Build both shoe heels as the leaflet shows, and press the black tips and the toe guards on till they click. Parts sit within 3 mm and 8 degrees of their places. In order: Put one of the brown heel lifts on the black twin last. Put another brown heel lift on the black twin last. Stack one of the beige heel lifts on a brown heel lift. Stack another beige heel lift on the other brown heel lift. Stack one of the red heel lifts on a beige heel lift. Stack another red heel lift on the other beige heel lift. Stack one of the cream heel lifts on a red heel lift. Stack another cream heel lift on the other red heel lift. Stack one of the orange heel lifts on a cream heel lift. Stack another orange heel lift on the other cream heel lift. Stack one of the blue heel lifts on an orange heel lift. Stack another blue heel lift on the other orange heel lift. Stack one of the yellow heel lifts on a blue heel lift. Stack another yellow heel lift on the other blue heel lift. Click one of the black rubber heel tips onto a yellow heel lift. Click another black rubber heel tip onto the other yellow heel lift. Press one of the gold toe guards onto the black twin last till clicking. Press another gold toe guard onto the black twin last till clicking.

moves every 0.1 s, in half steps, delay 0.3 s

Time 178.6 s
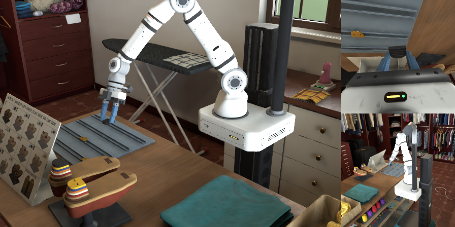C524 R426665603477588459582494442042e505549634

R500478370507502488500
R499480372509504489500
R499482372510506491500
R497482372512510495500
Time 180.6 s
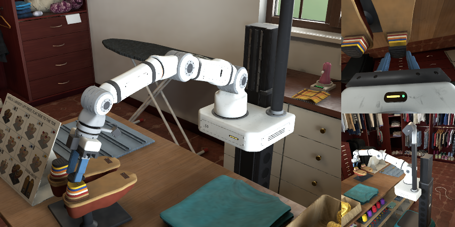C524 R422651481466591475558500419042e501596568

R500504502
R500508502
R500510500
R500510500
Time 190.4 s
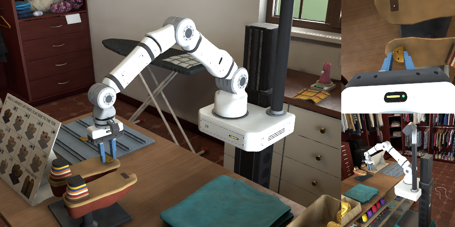C524 R439666531500600500419500441028e501570588

R500512502
hold
R500514502
R500516502
hold
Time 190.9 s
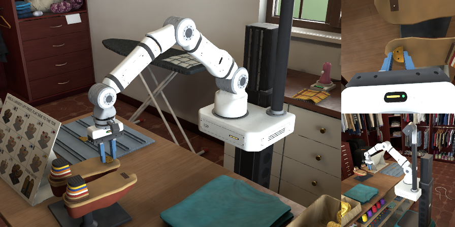C524 R439666531499600499419499441028e501570588

hold
hold
R500504502
R500500502
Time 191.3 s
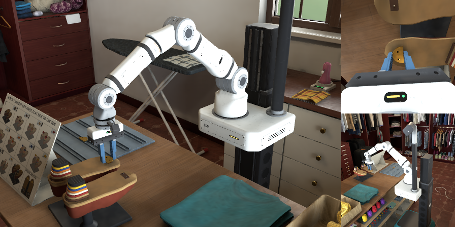C524 R439667531499600499419499441028e501570588

R500498502
hold
R500498500
hold
hold
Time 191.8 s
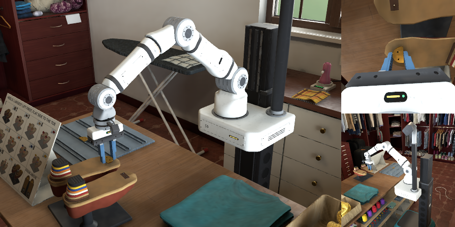C524 R439667531500600500419500441028e501570588

R500488500
R500476500
R500470500
R502474500
R500484500
hold
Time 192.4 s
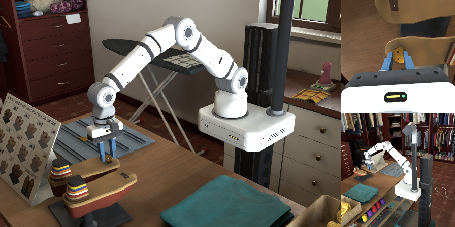C524 R439664531500600500419500441028e502569588

hold
hold
R502506500500502500500
R502514500
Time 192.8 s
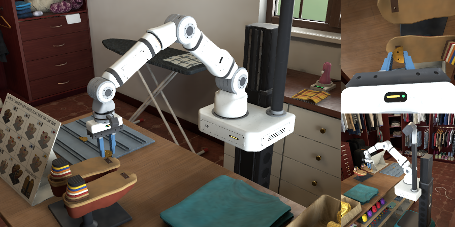C524 R439661531500600500419500441028e502568589

R500520500500502500500
R500520500
R500516500
R502512500
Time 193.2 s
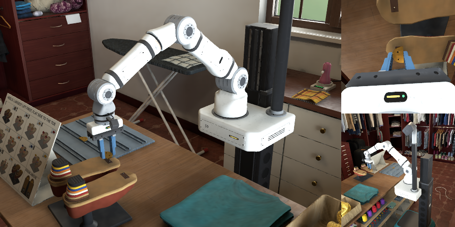C524 R439663531500600500419500442028e502569588

R500510500
R500510500
R500508500
R500508500
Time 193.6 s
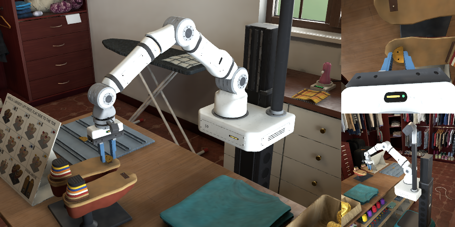C524 R439666531500600500418500442028e501570588

R500510500
hold
hold
R500504500
R500500500
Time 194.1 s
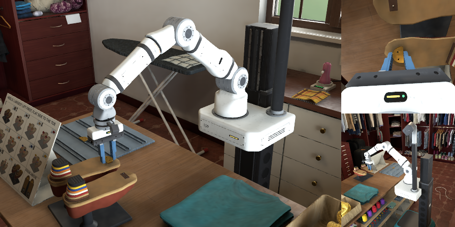C524 R439667531500600500418499442028e501571587

hold
hold
R500500500500500500515
R500500500500500500506
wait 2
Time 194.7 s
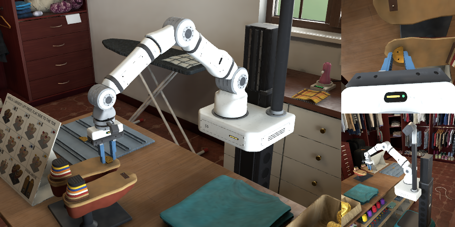C524 R439667531500600500418500442028e501571587

R500496502
R500494500
R500494500
hold
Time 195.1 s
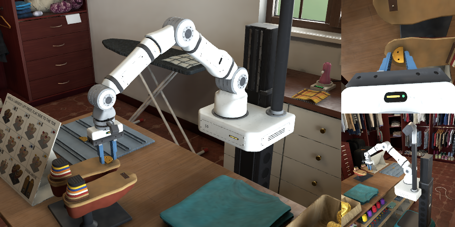C524 R439667530500600500418500442034e501571587

hold
hold
R502498500500500500466
hold
hold
